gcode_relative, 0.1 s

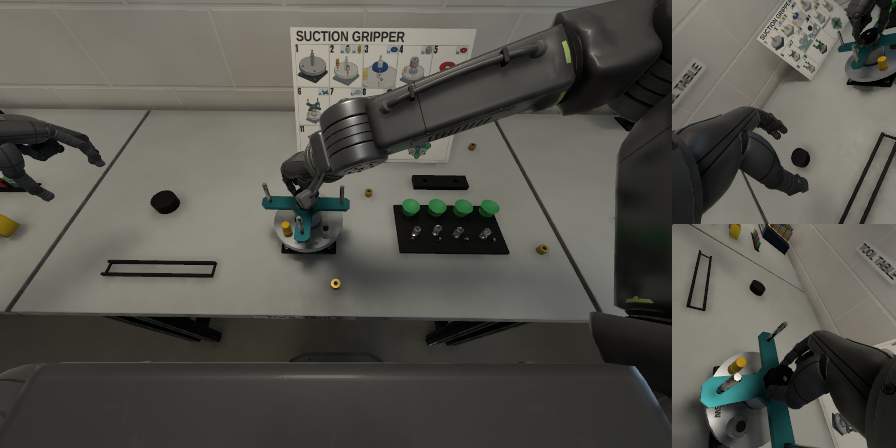R 413 66 132, 0 1 -100, 66 75 1, 16, tips 14 20 104, 13 60 105, 5 37 53, -9 36 47, -18 35 43. L 380 400 222, 0 0 -100, -91 42 0, 64, tips 12 -1 105, 20 -78 105, 5 -78 105, -9 -34 56, -18 -33 50. Base. Head 0 57. Camera 121 4 494, 54 0 -84, 0 -100 0

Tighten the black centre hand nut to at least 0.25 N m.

T1 G91 G1 X0.0 Y0.0 Z0.0 A0.0 B0.0 C0.0 S1.3
T2 G91 G1 X0.0 Y0.0 Z0.0 A0.0 B0.0 C0.0 S64.6
